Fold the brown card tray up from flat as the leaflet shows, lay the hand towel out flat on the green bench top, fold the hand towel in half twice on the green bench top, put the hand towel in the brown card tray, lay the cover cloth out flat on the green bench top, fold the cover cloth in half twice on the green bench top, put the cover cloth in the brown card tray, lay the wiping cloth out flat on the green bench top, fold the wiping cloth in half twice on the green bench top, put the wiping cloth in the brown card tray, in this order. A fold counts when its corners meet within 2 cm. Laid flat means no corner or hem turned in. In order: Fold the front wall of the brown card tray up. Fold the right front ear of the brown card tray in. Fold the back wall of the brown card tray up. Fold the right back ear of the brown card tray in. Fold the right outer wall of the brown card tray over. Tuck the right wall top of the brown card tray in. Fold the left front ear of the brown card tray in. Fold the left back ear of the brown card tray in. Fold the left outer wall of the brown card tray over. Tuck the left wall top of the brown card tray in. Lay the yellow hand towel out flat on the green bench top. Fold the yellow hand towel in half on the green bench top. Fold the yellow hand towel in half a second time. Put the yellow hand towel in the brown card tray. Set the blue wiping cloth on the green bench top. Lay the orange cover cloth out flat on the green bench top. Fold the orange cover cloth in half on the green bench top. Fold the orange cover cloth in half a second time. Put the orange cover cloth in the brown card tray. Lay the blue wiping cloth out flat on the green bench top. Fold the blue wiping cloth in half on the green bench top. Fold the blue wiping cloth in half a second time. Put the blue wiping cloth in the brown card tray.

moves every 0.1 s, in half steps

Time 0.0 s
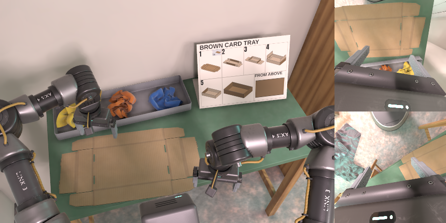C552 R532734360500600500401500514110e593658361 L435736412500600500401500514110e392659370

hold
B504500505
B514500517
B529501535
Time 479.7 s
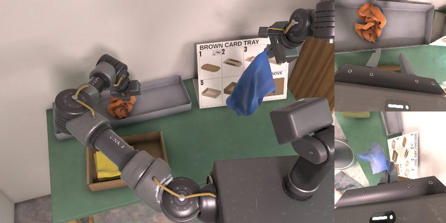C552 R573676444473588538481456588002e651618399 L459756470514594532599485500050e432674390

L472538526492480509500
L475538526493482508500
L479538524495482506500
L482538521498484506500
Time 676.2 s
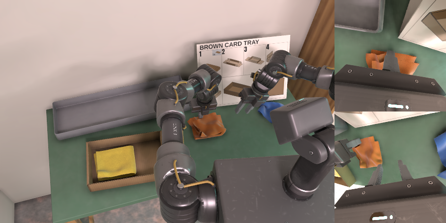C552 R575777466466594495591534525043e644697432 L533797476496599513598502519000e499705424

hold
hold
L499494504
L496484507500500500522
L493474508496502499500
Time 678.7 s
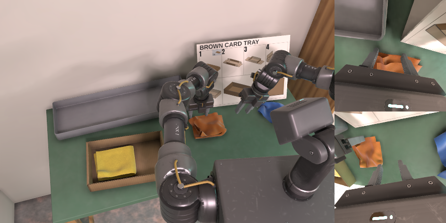C552 R575777466466594495591534525043e644697432 L530797477498600507599500517063e501705424

L504502501500498500500
L506502502500496500504
L506504502
L507504501499498502504
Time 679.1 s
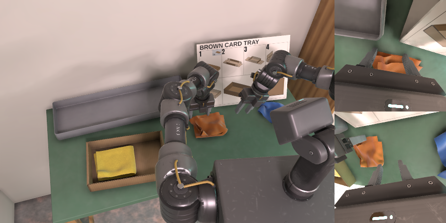C552 R575777466466594495591534525043e644697432 L531797477499600507598500519070e503705424

hold
L506504500500498500505
L504504501
L506504502500498500500
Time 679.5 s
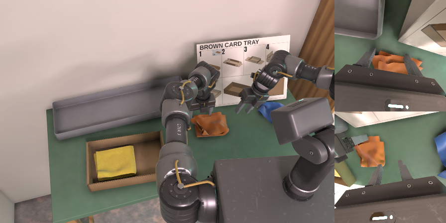C552 R575777466466594495591534525043e644697432 L532797477499600507598500520079e504705424

hold
hold
hold
hold
L499496502
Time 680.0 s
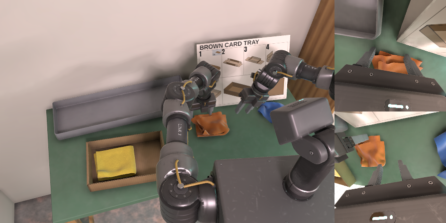C552 R575777466466594495591534525043e644697432 L533797477499600507598499520079e505706424

L499488504500500503496
L505478507502506504500
L513472506505514504492
L520476504505516504494
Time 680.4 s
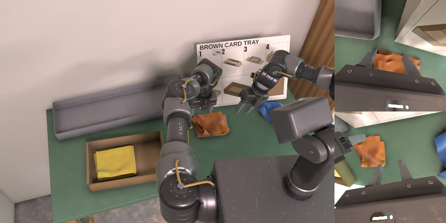C552 R575777466466594494591534525043e644697432 L533794478498600508598501518072e506703424

L524484503503514503500
L523500498502508501500
L515510498
L507512495
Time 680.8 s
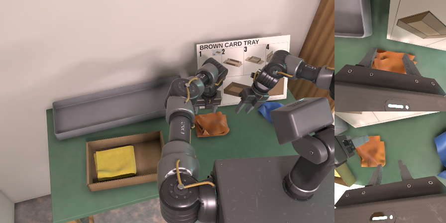C552 R575777466466594495591534525043e644697432 L538793479497599510600502510072e508702425

hold
hold
hold
hold
hold
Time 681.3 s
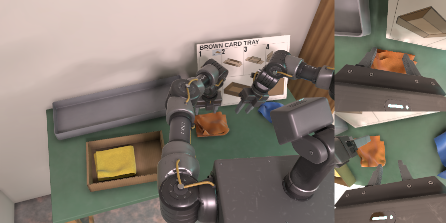C552 R575777466466594495591534525043e644697432 L538793478497599510600502510072e509703424

hold
L500506500
L500512500501500498500
L498516499
L497514500
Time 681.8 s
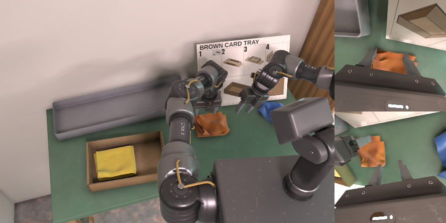C552 R575777466466594495591534525043e644697432 L538795478497599511600502510072e508704424

L498512499
L498510499
hold
L498504499500500500503
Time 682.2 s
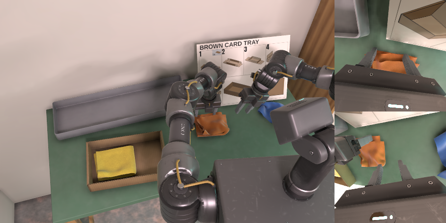C552 R575777466466594495591534525043e644697432 L538797478498599511600501510072e508705424

L501504498
L503502500499500502507
L506502500
L506504500500498500510
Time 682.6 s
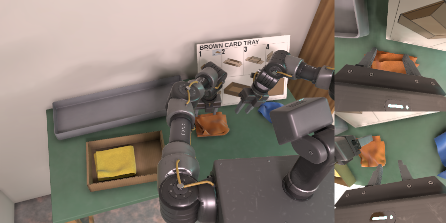C552 R575777466466594495591534525043e644697432 L538797478497599510600501510079e509705424

L506504500
L506504500500500500504
L507504501
hold
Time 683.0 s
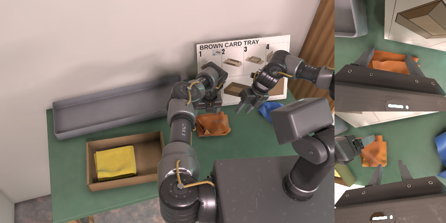C552 R575777466466594495591534525043e644697432 L539797479498599511599501510086e510705424

hold
hold
L501504498
hold
hold
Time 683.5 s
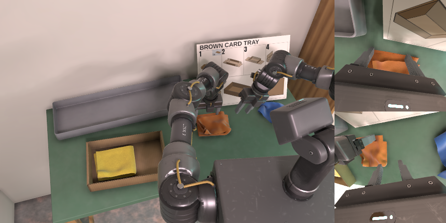C552 R575777466466594495591534525043e644697432 L540797479498599511599501510086e510705424

L501490498
L498478499500498500490
L489470498500498497490
L475470492501498493460e439474506
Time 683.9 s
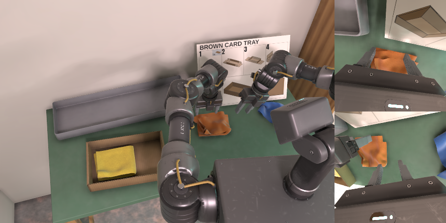C552 R575777466466594494591534525043e644697432 L539793478499599511599500511076e508703424

L449474485501496487460
L433482479500494482460
L432494481500496482460
L445500484500498484460
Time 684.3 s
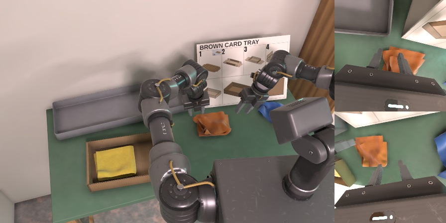C552 R575777466466594495591534525043e644697432 L526790475510599512598489514036e486700423

L461506487499498489460
L471508491499498492471
L485508495
hold
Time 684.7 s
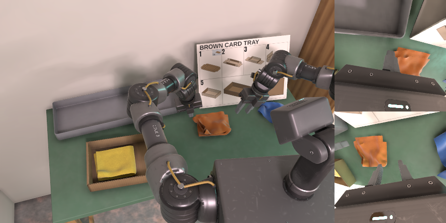C552 R575777466466594495591534525043e644697432 L521791473514598512598484515000e476702420

L498500499
hold
hold
L513502498498502490500
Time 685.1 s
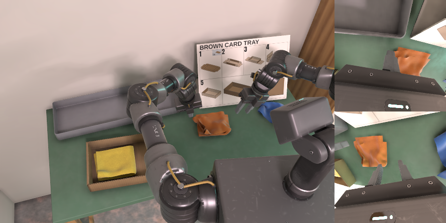C552 R575777466466594495591534525043e644697432 L521791473515598512598484515000e476702420

L522506496497504482500
L524512494497504479500
L521516494500502482500
L518518497502502486500
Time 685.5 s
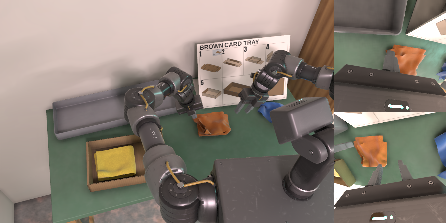C552 R575777466466594495591534525043e644697432 L526794472528595510595471513000e473706419

L514520499502500489500
L509518502501500493500
L503512503
L500506500
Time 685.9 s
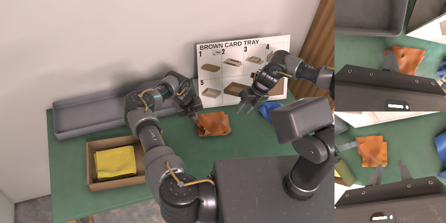C552 R575777466466594495591534525043e644697432 L527796472532594511593467512000e473709418

hold
L499504502
L499504504
L499502507
L499502510
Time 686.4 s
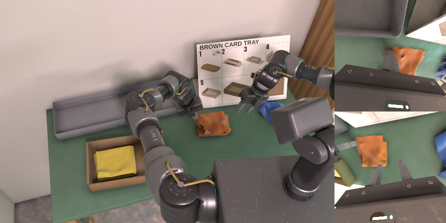C552 R575777466466594495591534525043e644697432 L527796473532594511593467512000e473709418

L501502511
L501502508
L501502508
L501502508
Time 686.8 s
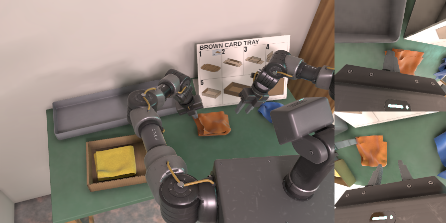C552 R575777466466594495591534525043e644697432 L527796475532594511593467512000e475709419

L501502508
L499502510
L501502508
hold
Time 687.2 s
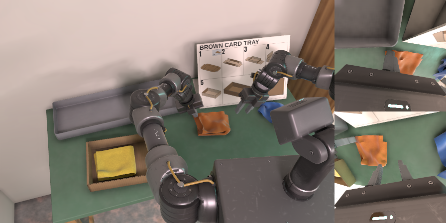C552 R575777466466594495591534525043e644697432 L528796477532594510593467512000e477708419

hold
hold
R506500500499500502500 L499490502
R511500499 L502480501502500501514
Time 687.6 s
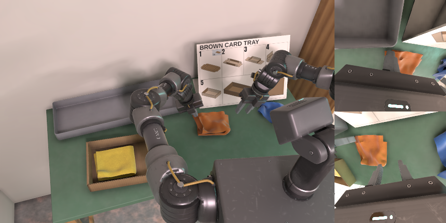C552 R576777466466594494591535525043e645697432 L527795477532594511594467512000e477708419

R518500500499500504500 L513472503500502506507
R521500500499500507500 L527472502501502511518
R528500501498500509500 L550476506502504523500
R533500499498500509500 L567482508501506533520
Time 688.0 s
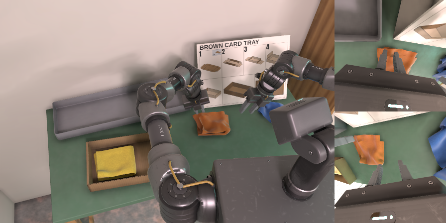C552 R580777466462592493589539524043e650698431 L534791478522597511597477510025e484704422

R533500499498500509500 L575492512502508534500
R535500499498500509500 L570502511501506530505
R530500499498500509500 L559510509500506524500
R524500500498500509500 L549512505500506521500
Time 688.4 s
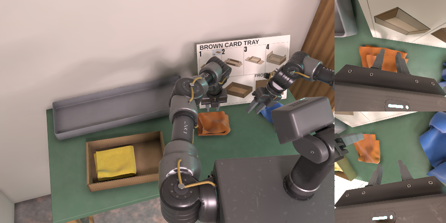C552 R587777466456589492586545524043e658699429 L547791480503599510600496505032e511701424

R517500499 L539516504500504516500
R514500499499500504500 L529514504501502511500
R507500498 L517506504500502506500
L506502502500502503506
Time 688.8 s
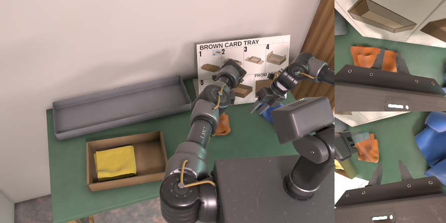C552 R589778466454588491585547523043e662700428 L552793481497599510600503504032e532705420

hold
hold
L500500500500500500497
hold
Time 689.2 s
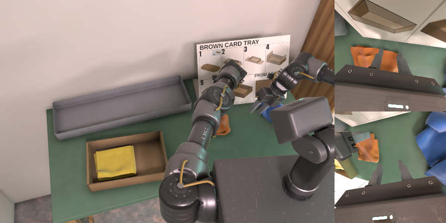C552 R589778466454588491585547523043e662700428 L552793481497599510600503503038e534706419

hold
hold
hold
hold
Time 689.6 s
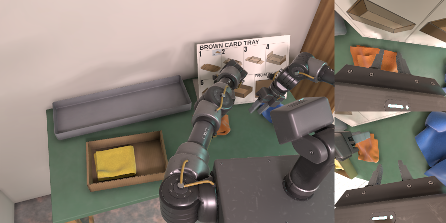C552 R589778466454588491585547523043e662700428 L553793481497599510600503503035e534706419

hold
L498500499
hold
hold
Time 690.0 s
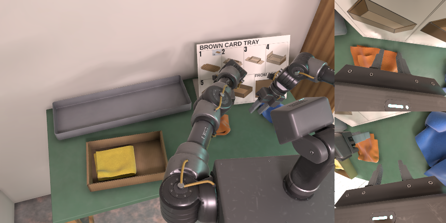C552 R589778466454588491585547523043e662700428 L552793481497599510600503503035e533706419

hold
hold
L503506500504500501500
L504512501507500501500
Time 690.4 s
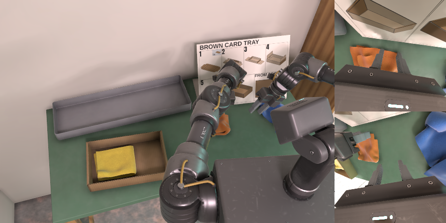C552 R589778466454588491585547523043e662700428 L553794481496599512600504503035e532706420

L504516501
L502514501503500500500
L503512500
L500508500
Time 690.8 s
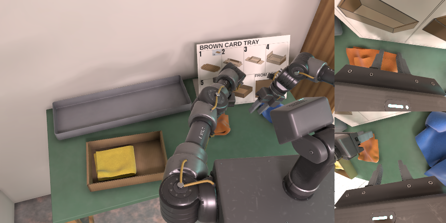C552 R589778466454588491585547523043e662700428 L553797481496599514600503503035e531707420

hold
L500504500500500500495
L503504500
L504504498500500500490
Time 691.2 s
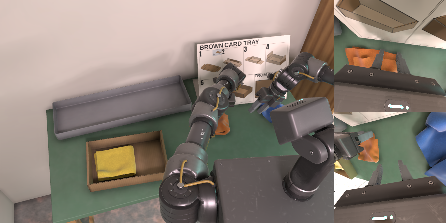C552 R589777466454588491585547523043e662700428 L554797481497599514600503503026e532708420

R500500500 L506504500
L506504500499498502497
L506504500e519506493
L506502500502500501495e507502498
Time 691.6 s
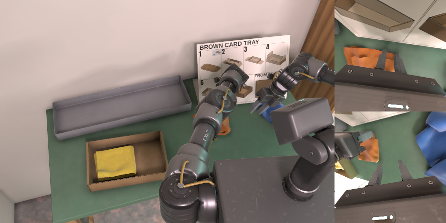C552 R589778466454588491585547523043e662700428 L555797481496599513600504504017e535709418

L504502501e499498502
L504502498
hold
hold
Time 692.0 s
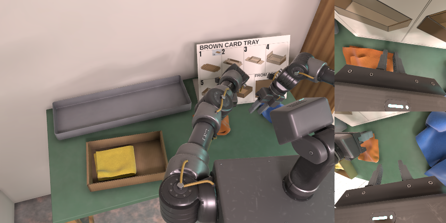C552 R589778466454588491585547523043e662700428 L555797481496599514600504504016e535708419

hold
L501492498
L500480497498500499510
L490476496498496499500
L478480494497492497540
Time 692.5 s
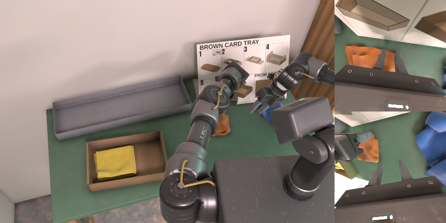C552 R589778466454588491585547523043e662700428 L555794481496599513600503505026e531705420

L455486490493484496536
L437488487490478494540
L437494487492482493534
L445500490495490496532
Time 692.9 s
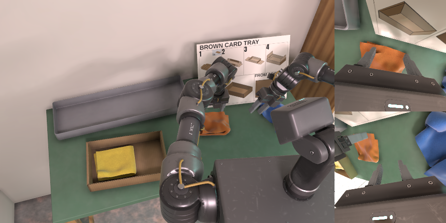C552 R589778466454588491585547523043e662700428 L544792479498600508599501517084e517702424

L465504491497496497500
L478506494
L491512498
L497520500
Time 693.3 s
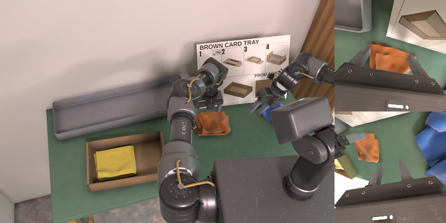C552 R589777466454588491585547523043e662700428 L539793478499600507598500518101e510703424

L500520500
L500516500
L498512499
L500510497
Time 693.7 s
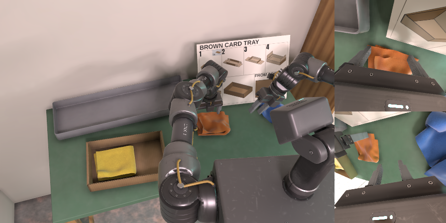C552 R589778466454588491585547523043e662700428 L539797478499600507598500518101e512705424

hold
hold
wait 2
L500502500500500500496
L502502501
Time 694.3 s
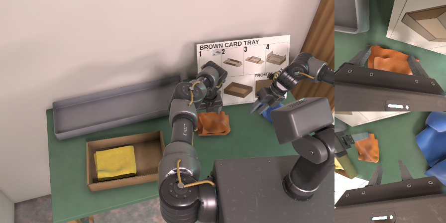C552 R589777466454588491585547523043e662700428 L539797478499600507598499518101e511706424

L503502503500502500490
hold
L504502501502504501497
L506502502
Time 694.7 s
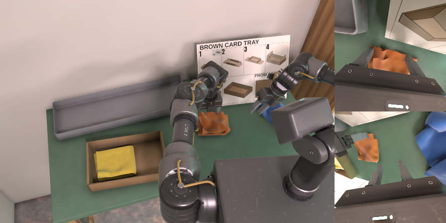C552 R589777466454588491585547523043e662700428 L540797478499600508599500516088e513706424

L506502502500504500496
L506502502499504502500
L504504501499504502500
L504504501
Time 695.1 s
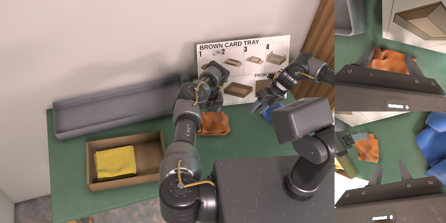C552 R589777466454588491585547523043e662700428 L541797478499600507599500514084e515706423

hold
hold
hold
R493500502 L501494498
R486500504500500497500 L500482497500502500496
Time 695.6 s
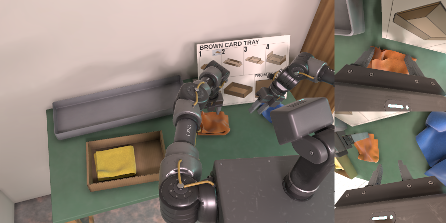C552 R589777466454588491585547523043e662700428 L541797478499600507599500514084e515706423

R479498506501500496500 L494472498500504500500
R473498506501500496500 L483468496501508498484
R469500505501500496500 L471470493501518498500
R466500505502500494500 L461474490501526498492
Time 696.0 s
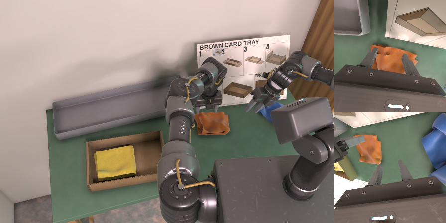C552 R584777467456589492586545524043e656700430 L538791478500600508600500508068e506701425

R468500506502500494500 L462484488501528498500
R471500506501500496500 L467490490501524496500
R478500507501500496500 L480496493500514497500
R483500507
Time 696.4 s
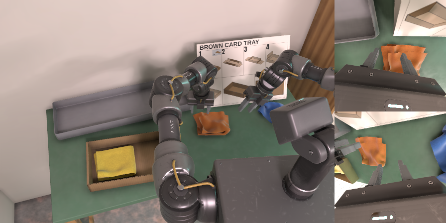C552 R578777468459591492588541524043e648699431 L531789476503600508600498492060e495698425

hold
R499500502
hold
hold
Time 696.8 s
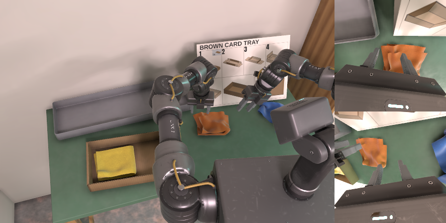C552 R577778469460591493588541524043e647699431 L531789476503600508600498491060e495698425

hold
R504500495 L511500494497496500503
R511498491 L523500486496492502494
R520498483499500502500 L538502478493488502500
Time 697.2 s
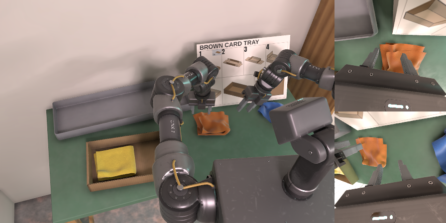C552 R577777468460591493588541524043e648699431 L533789475503600507600498494062e497698425

R525498477 L543504471492484503490
R529498472500500503500 L548508473490484502500e551498502
R529498472500500503500 L546510474493488502500
R528498474497500503500 L538516480496494502500
